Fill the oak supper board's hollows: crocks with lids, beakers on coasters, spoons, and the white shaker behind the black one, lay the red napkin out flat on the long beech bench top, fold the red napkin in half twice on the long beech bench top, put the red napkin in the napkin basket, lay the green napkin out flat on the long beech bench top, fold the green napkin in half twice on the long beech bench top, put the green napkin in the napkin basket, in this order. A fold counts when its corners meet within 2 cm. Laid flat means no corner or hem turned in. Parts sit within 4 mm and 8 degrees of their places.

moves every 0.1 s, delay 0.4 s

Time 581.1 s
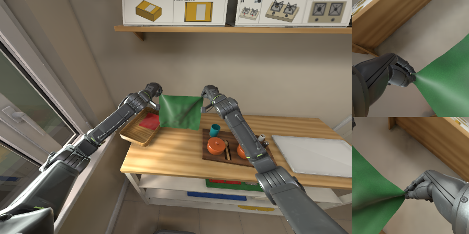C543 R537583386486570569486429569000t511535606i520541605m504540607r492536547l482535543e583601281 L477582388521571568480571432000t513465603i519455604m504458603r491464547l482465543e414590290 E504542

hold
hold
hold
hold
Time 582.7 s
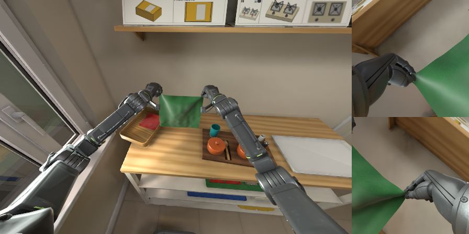C543 R537583386486570569486429569000t511535606i520541605m504540607r492536547l482535543e583601281 L477582388521571568480571432000t513465603i519455604m504458603r491464547l482465543e414590290 E504542

hold
hold
hold
hold
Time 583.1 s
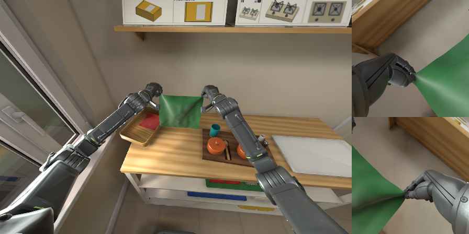C543 R537583386486570569486429569000t511535606i520541605m504540607r492536547l482535543e583601281 L477582388521571568480571432000t513465603i519455604m504458603r491464547l482465543e414590290 E504542

hold
hold
hold
hold
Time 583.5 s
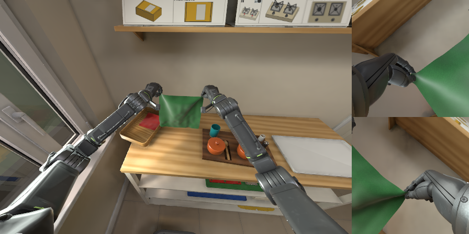C543 R537583386486570569486429569000t511535606i520541605m504540607r492536547l482535543e583601281 L477582388521571568480571432000t513465603i519455604m504458603r491464547l482465543e414590290 E504542

hold
hold
hold
hold
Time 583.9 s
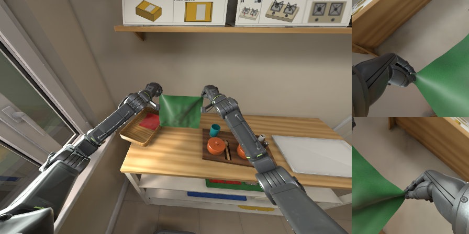C543 R537583386486570569486429569000t511535606i520541605m504540607r492536547l482535543e583601281 L477582388521571568480571432000t513465603i519455604m504458603r491464547l482465543e414590290 E504542

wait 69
R502501502500501500500 L502502501
R504504506 L504505505501499501500
R507508512500502499500 L507510511501498501500
R508512516500503499500 L509514515501497501500
R509518514 L509519515500497500500
R507523509500503500500 L508523511500497500500
R505524498 L505525500
R501523486 L502525488
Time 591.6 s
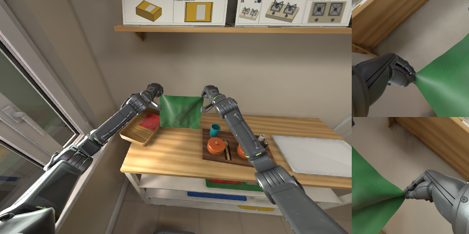C543 R538585389487571570487429570000t511535606i520541605m504540607r492536547l482535543e582601282 L479585391519571568480571432000t513465603i519455604m504458603r491464547l482465543e418591291 E504542

R499519476 L499521478
R497515470 L497517472
R497513468 L496515470e487514481
R498514469 L496515469
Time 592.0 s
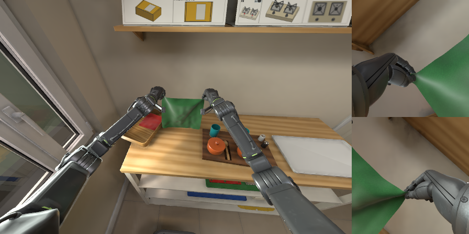C543 R540593390489571570489429570000t511535606i520541605m504540607r492536547l482535543e580604280 L481592393518571569482571432000t513465603i519455604m504458603r491464547l482465543e422595290 E504542

R498517470e506514476 L497518470501500500500
R497519471e505514476 L497520471
R497521472 L497521472
R496521473501500500500 L497521473
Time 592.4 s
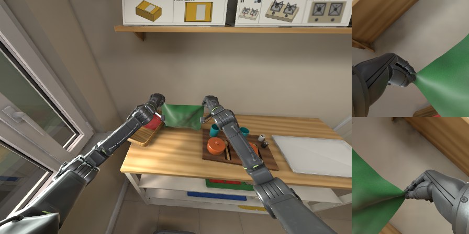C543 R540598381489571570489429570000t511535606i520541605m504540607r492536547l482535543e582610273 L480598385517570569482571432000t513465603i519455604m504458603r491464547l482465543e418601284 E504542

R496522473 L497521473
R495522473 L497522473501500500500
R496523473501500500500 L497523473
R497523474 L497523473
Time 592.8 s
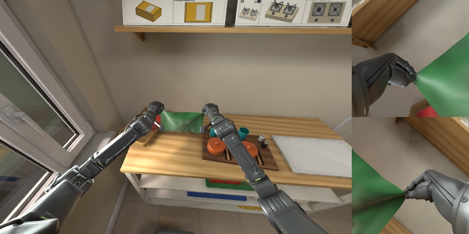C543 R539604373489571570489429570000t511535606i520541605m504540607r492536547l482535543e583615265 L479604376517570569482572433000t513465603i519455604m504458603r491464547l482465543e416606276 E504542

R497524475 L497523474
R497525476 L497524474
R497525476501500500500 L497525475501500499500
R497525476 L497526476e499512473
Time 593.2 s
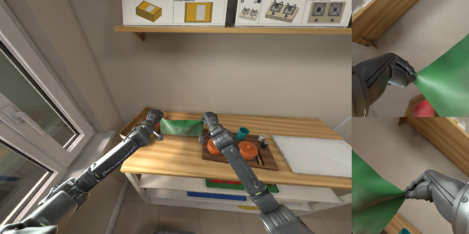C543 R538611365489570571489428569000t511535606i520541605m504540606r492536547l482535543e582620256 L478611368517569570482572433000t513465603i519455604m504458603r491464547l482465543e414611268 E504542

R498525476 L496526477
R498525476 L496525477
R498525476 L496525476
R497524476501500500500 L497525476501500500500
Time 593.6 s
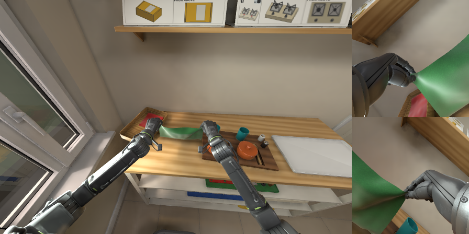C543 R537619358489569571489428568000t511535606i520541605m504540606r492536547l482535543e580624247 L478619361518569570483573434000t513465603i519455604m504458603r491464547l482465543e414616260 E504542

R497525476 L498525475
R497525476 L498525475
R497525475 L498525475
R498525475 L498525475
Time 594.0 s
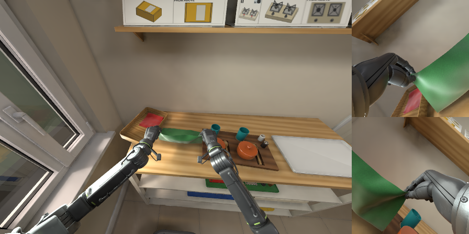C543 R537627351489569572489427568000t511535606i520541605m504540606r492536547l482535543e577627237 L476627354518568571483573434000t513465603i519455604m504458603r491464547l482465543e414619251 E504542

R497525475501500500500 L497525476501500500500
R497525475 L497525476
R497526475 L497524476
R497526475 L496524476501500500500e520507464
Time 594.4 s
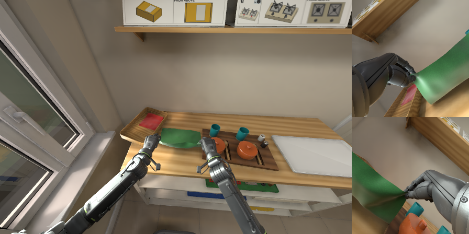C543 R536635343489568572489427567000t511535606i520541605m504540606r492536547l482535543e573628227 L476635346518568571483574435000t513465603i519455604m504458603r491464547l482465543e417622241 E504542

R497526475 L497525476
R498525475501500500500 L497526476501500500500
R498525475 L498526476
R498524475 L497527476
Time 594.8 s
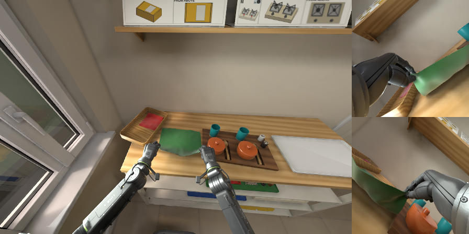C543 R535643336489568573489426567000t511535606i520541605m504540606r492536547l482535543e567629218 L475643339519567572483574435000t513465603i519455604m504458603r491464547l482465543e423625230 E504542

R498524475 L497528474e584500459
R497524476 L496528473e568495468
R497522476 L496525473e544492476
R496520476 L495520475e527492481
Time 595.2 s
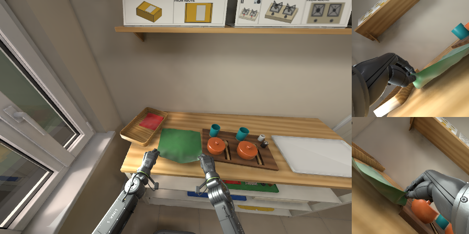C543 R535651329488567573489426566000t511535606i520541605m504540606r492536547l482535543e559628210 L475650333519566573483575437000t513464603i519455604m504458603r491464547l482465543e439627217 E504542

R496516479 L496516478e515493485
R497512483e491495489 L497511483e507495488
R498507489 L499506489
hold
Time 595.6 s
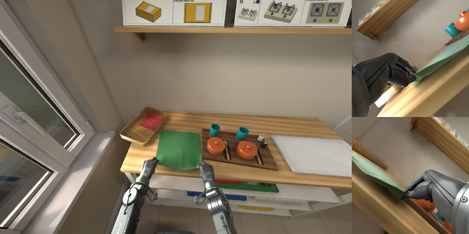C543 R533658321488567573489426566000t511535606i520541605m504540606r492536547l482535543e551626204 L473659325519566572483575436000t513464603i519455604m504458603r491464547l482465543e457626208 E504542

hold
hold
R500500500
hold
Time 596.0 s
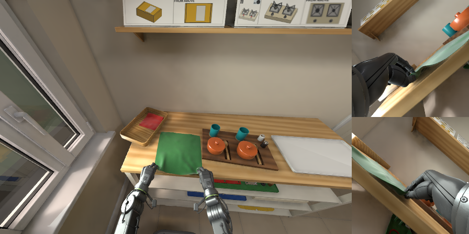C543 R533661317489567573489426566000t511535606i520541605m504540606r492536547l482535543e549625201 L473661320519566573483575436000t513464603i519455604m504458603r491464547l482465543e459624205 E504542

hold
L500500500
R500500500
R500500501
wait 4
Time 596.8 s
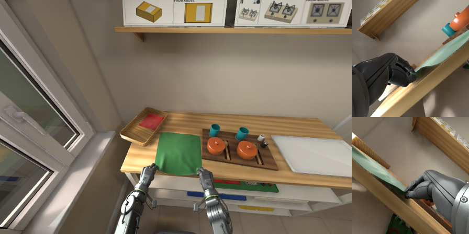C543 R533661317489567573489426566000t511535606i520541605m504540606r492536547l482535543e549625201 L473662320519566572483575436000t513464603i519455604m504458603r491464547l482465543e459624205 E504542

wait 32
R500500499500501500500 L499500500500499500500
R500499499500502500500 L497499500500498500500e497500499
R500499498500503501500 L496499500500497500500e496500498
R500498498500504501500 L494498500499496500500
R500498499500504501500e490498498 L494498499499496500500
R500498499500504500500e491498499 L494498500500496500500
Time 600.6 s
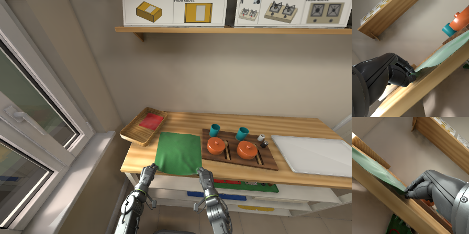C543 R533661317489567573489426566000t511535606i520541605m504540606r492536547l482535543e549625201 L473662320518566573483575436000t513464603i519455604m504458603r491464547l482465543e459624205 E504542

R500499500500503500500e493498499 L495498500500497500500e500499498
R500499499500503500500e494499499 Le498500499
R500500500e496499500
Re498500500 L499500500500499500500
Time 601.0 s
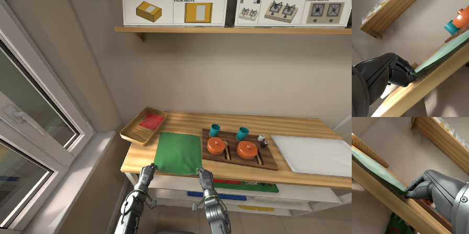C543 R533661317491567574492426567000t511535606i520541605m504540606r492536547l482535543e546624200 L471661320516567573486574435000t514464603i519455604m504458603r491464547l482465543e458624204 E504542

hold
hold
hold
hold
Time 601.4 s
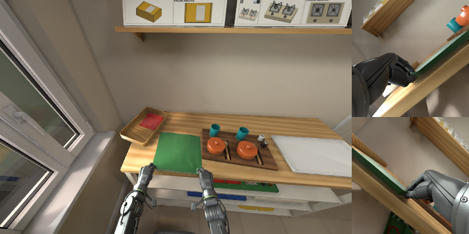C543 R533660317493567574494426567000t511535606i520541605m504540606r492536547l482535543e544624200 L470661320514567573487574434000t514464603i519455604m504458603r491464547l482465543e458624204 E504542

hold
hold
L499500500
hold
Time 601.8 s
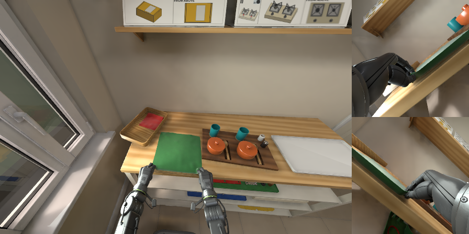C543 R533660317493567574495426567000t511535606i520541605m504540606r492536547l482535543e544624200 L470661321514567573487574434000t514464603i519455604m504458603r491464547l482465543e458624204 E504542

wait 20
Rt504523491i497490495m500490493 Lt501488495i499507498m500503499
Rt503515495i499495498m500496496r500499501l500500501 Lt500493497i500503499m501500500r500500501l500500501
Rt502501498i501505501m501505498r500499503l500499502 Lt499502500i500499500m501495502r500501505l501502505
Rt502494499i502508500m501509499r500498507l500499504 Lt499507501i500496500m501492502r500502507l501502506
Rt501493498i499506499m501509499 Lt498508501i500496500m500492502r500501506
Rt501493499i500509498m501507500 Lr500501504l500500503
Rt500497500i500505500m500502500r500500502l500500501 Lt499502501m500499501r500500502
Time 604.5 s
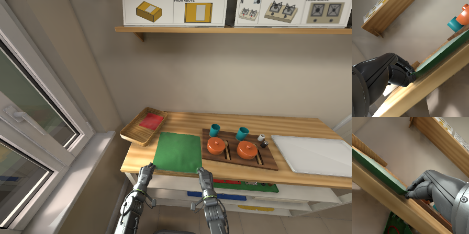C543 R533660317493567574494426567000t511535606i520542605m504542606r492535548l482534544e544624200 L469661321514567573487574434000t514465603i520454605m505457603r491465549l482466545e458624204 E504542

Ri501502501l500500501 Ll500500501
Ri500499501l501499503 Lm500501500
Rt500501500
hold
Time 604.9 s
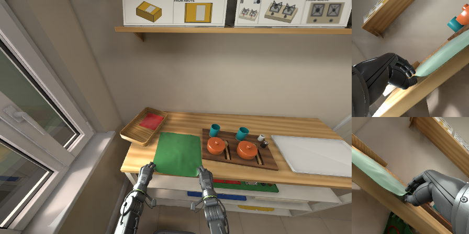C543 R533660317493567574494426567011t513528604i520551605m505551605r492533554l481534547e544624200 L469661321514567573487574434010t513472604i520450605m505449605r491466555l482467550e458624204 E504542

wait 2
Re507501500
Re512501500
Re516502500
hold
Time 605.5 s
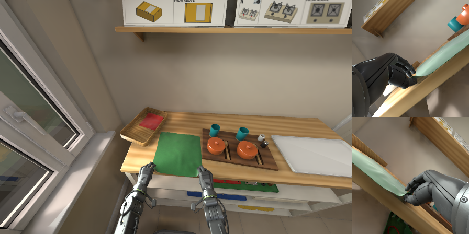C543 R533660317493567574494426567009t513529604i520550606m505550605r492534555l482533550e544624200 L469661321514567573487574434009t512472605i520450605m505450606r491466555l482467550e458624204 E504542

Re517502501
Re519502501
Re521502502
R500500499e521502502
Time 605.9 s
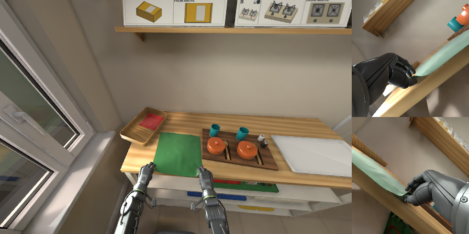C543 R533661317493567574495426567009t513529604i520550606m505550605r492534555l482533550e548624200 L469661321514567573487574434009t512472605i520450605m505450606r491466555l482467550e458624204 E504542

Re522502503
Re525502504
Re530502507
R500500500e537501511
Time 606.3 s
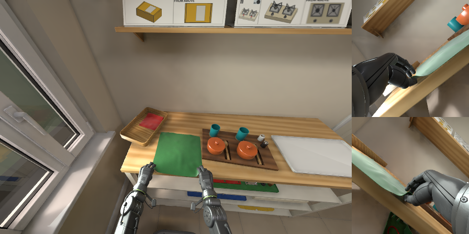C543 R533660317493567574495426567009t513529604i520550606m505550605r492534555l482533550e553625201 L469661321514567573487574434009t512472605i520450605m505450606r491466555l482467550e458624204 E504542

Rt500498501i500501500m500502501e545500516 Lt500501500m500499500
R501499499500501500500t500495501i500505500m500505501e538499514 L502497500501499500500t500505500i500495501m500494500
R501496499501502500500t500495500 L503494500501497499500e507499498
R501495499501503500500m500503500 L503494500502497499500i500496500m500496500e501499497
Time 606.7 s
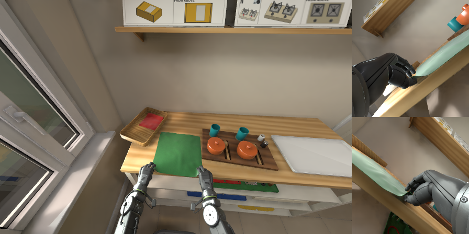C543 R533660317493567574494426567009t513529604i520550606m505550605r492534555l482533550e562626203 L469661321514567573487574434009t512472605i520450605m505450606r491466555l482467550e458624204 E504542

R500495499 Le489500498
R499497499501501500500 L500498499e480501499
Le477502500
Le477502501
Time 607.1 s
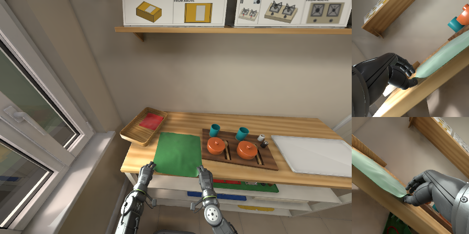C543 R533660317494566575495425566018t512524605i520555606m505555606r492534555l482533550e570625206 L470660321513566574489575435018t512476605i520445606m505445605r491466555l482467550e459624204 E504542

Le479501502
Le481501502
Le482500503
Le482500503
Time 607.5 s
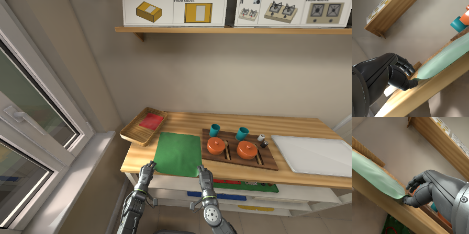C543 R533659317495566575496425566019t512523604i520555606m505555605r492534555l482533550e571625206 L470659321512565575490576436019t512476605i520445605m505444605r491466555l482467550e453624204 E504542

Le481500504
Le480500505
Le478500506
Le476500507
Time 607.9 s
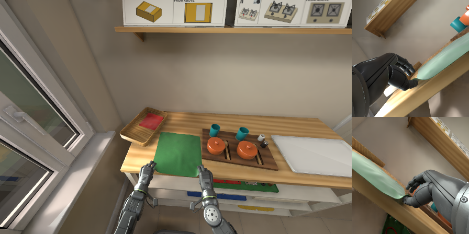C543 R533659317495566575496425566019t512523604i520555606m505555605r492534555l482533550e571625206 L470659321512565575490576435019t512476605i520445605m505444605r491466555l482467550e448625205 E504542

R500499499t500496500i500503500m500503500 L500500498t500504500i500497500m500497500e474499507
R499498495502500500500t500495500i500505500m500505500 L500499494501500500500t500506500i500495500m500495500e476497504
R499497491504500500500t500497500i500503500m500503500 L499498490503499499500t501503500i500497500m500497500e479496500
R499497487506500500500t500494500i500506500m500507500 L499498487505499499500t501506500i500494500m500494500e482495498
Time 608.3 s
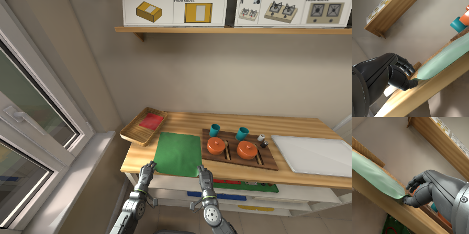C543 R533659317495566575496425566019t512523604i520555606m505555605r492534555l482533550e571625206 L470659321512565575490576436019t512476605i520445605m505444605r491466555l482467550e441625206 E504542

R499499487507500500500t500497500i500503500m500503500 L500499487506500499500t500502500i500497500m500498500e483495499
R498503489507500500500t500493500i500507500m500507500 L500502488507500499500t500507500i500493500m500493500
R499506492506500500500t500498500i500502500m500501500 L500506491506500499500t500502500i500498500m500498500
R499508495t500493500i500506500m500506500 L500509495t500507500i500494500m500493500
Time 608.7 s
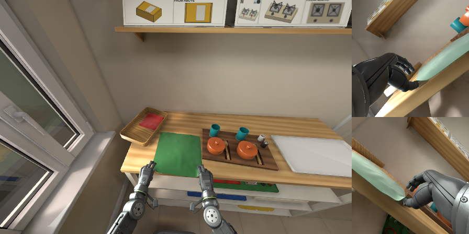C543 R533658315495564577496423564028t512519604i520559606m505560606r492534555l482533550e573625205 L470659319512564576490577437028t512481605i520441605m505440606r491466555l482467550e435624206 E504542

R499509498t500490500i500509500m500509500 L499509498t500510500i500491500m500491500
R500506499 L500506499t500509500
hold
hold
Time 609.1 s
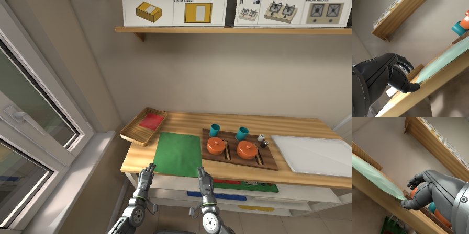C543 R532659312495558581496419558039t512514604i520565606m505565606r492534555l482533550e576624207 L470659316512559580491581442039t513486605i520435605m505435606r491466555l482467550e430623208 E504542

hold
hold
R501507497 L498506498501501500500
R503513494501500500500 L496513496
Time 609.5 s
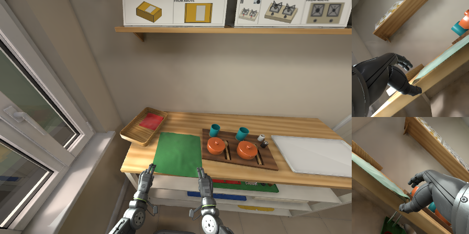C543 R532661312495558582496418558057t512504604i520574606m505574606r492534555l482533550e576624208 L470661315512558581492582443057t512496605i520426605m505426606r491466555l482467550e430623208 E504542

R504519493 L495518496
R504520493 L496519496
R504519494 L497517496
R504517495 L497514497
R504513496 L497510498
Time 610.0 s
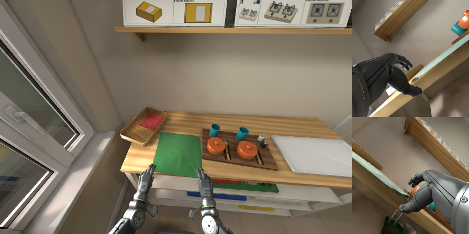C543 R533663311495557582497418557057t512504604i520574606m505574606r492534555l482533550e577625209 L470664315513557581491582444057t512496605i520426605m505426606r491466555l482467550e428623210 E504542

R504510497 L497507499
R503506498
R503504499
hold
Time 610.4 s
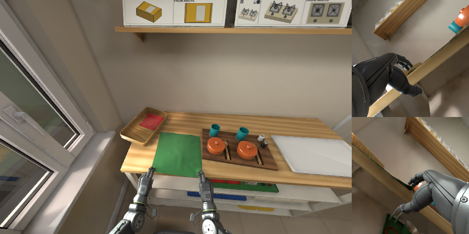C543 R534669309495557582497418557057t512504604i520574606m505574606r492534555l482533550e578625210 L469669314513557581491582444057t512496605i520426605m505426606r491466555l482467550e428623212 E504542

hold
hold
R499494500497501500500t500502500i500498500m500497500 L501498500
R498486501496502500500t501504500i500499500m500498500 L501495500
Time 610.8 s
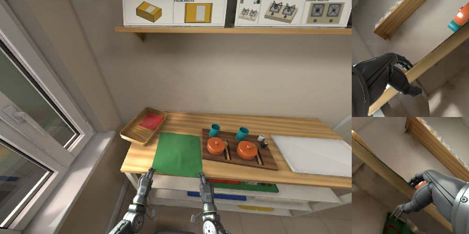C543 R535671309495557582496418557059t512504604i520575606m505575606r492534555l482533550e578625211 L468670314513557581491582444057t512496605i520426605m505426606r491466555l482467550e427624213 E504542

R497473504495501500500t501510500i500496500m500496499r500500499l500500499 L501491500
R497463508495500501500t500504500m500496500r500500501l500500501e496496483 L501487500
R497457515498496502500t500502500i500496500m500495500l500500501e502497491 L501485500
R497455524501491504500t500503500i500494500m500495500r500500501 L502484501500499500500
